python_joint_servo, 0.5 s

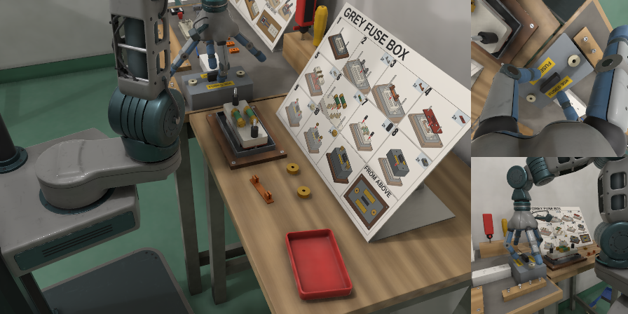R joints 17 -55 -1 112 0 69 -42, 465 142 77, 0 0 -100, 18 98 0, 49, tips 0 -35 158, 122 0 140, 0 34 158, -121 0 141. Torso joints 455. Base. Camera 29 -737 633, 37 66 -65, 87 -49 0
arm.servo_j([0.298, -0.957, -0.018, 1.962, -0.002, 1.196, -0.727])
arm.gripper.move(0.049)
arm.move_thumb(0.000, -0.035, 0.158)
arm.move_index(0.122, 0.000, 0.140)
arm.move_middle(0.000, 0.034, 0.158)
arm.move_ring(-0.121, 0.000, 0.141)
torso.move(0.455)
base.move(0.000, 0.000, 0.000)

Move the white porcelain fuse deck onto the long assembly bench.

arm.servo_j([0.328, -0.882, -0.160, 1.946, 0.004, 1.351, -0.431])
arm.gripper.move(0.069)
arm.move_thumb(0.000, -0.044, 0.157)
arm.move_index(0.124, 0.000, 0.138)
arm.move_middle(0.000, 0.044, 0.157)
arm.move_ring(-0.123, 0.000, 0.139)
